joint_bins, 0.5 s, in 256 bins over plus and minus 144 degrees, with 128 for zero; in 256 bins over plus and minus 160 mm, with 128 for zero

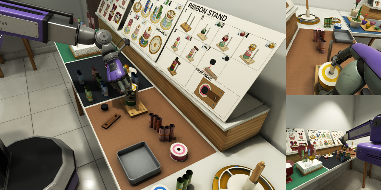R joints 16 75 87 -46 -58 121, 644 -289 94, 45 -15 -88, -31 -95 0, 72, tips 15 4 122, 24 91 123, 6 91 123, -9 32 78, -18 32 70. Torso joints 715. Base. Camera 444 -988 616, 27 74 -61, 94 -35 0

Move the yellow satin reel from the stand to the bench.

128 128 129 128 128 128 200 128 128 128 128 128 128 128 128 128 128 128 128 128 128 128 128 128 128 128
